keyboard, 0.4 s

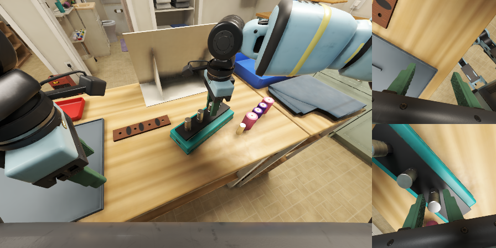R 88 298 314, 0 100 0, -17 0 98, 33. L -184 237 90, 0 100 0, 66 0 -75, 66. Base. Head 0 51. Camera 382, 0 77 63, 100 0 0

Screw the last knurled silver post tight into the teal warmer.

R> d3 r32 s1 q5
